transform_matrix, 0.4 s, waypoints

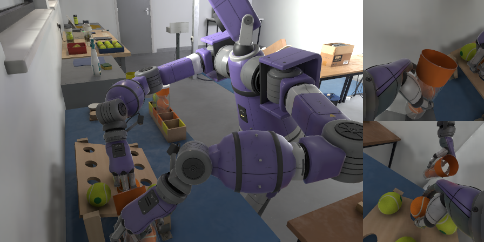R 539 147 158, 0 0 -100, 9 100 0, 55, tips 15 13 125, 24 83 125, 6 83 125, -10 40 60. L 551 341 188, 1 -15 -99, -100 -7 0, 67, tips 15 -6 124, 23 -88 126, 7 -88 125, -10 -43 55. Base. Camera 618 723 668, -35 -81 -46, -92 39 0
right matrix: -0.996 0.085 0.002 0.539 0.085 0.996 0.003 0.147 -0.002 0.003 -1.000 0.158; gripper: 0.055; thumb: 0.015 0.013 0.125; index: 0.024 0.083 0.125; middle: 0.006 0.083 0.125; ring: -0.010 0.040 0.060
left matrix: 0.074 -0.997 0.014 0.551 -0.985 -0.075 -0.153 0.341 0.154 -0.003 -0.988 0.188; gripper: 0.067; thumb: 0.015 -0.006 0.124; index: 0.023 -0.088 0.126; middle: 0.007 -0.088 0.125; ring: -0.010 -0.043 0.055
base: 0.000 0.000 0.000

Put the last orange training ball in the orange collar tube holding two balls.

right matrix: -0.968 0.245 -0.045 0.485 0.243 0.969 0.048 0.167 0.055 0.036 -0.998 0.217; gripper: 0.043; thumb: 0.015 0.020 0.124; index: 0.024 0.079 0.125; middle: 0.006 0.079 0.124; ring: -0.010 0.042 0.056
left matrix: 0.073 -0.997 0.012 0.550 -0.984 -0.074 -0.160 0.341 0.160 0.000 -0.987 0.189; gripper: 0.052; thumb: 0.016 -0.036 0.120; index: 0.023 -0.073 0.125; middle: 0.006 -0.071 0.122
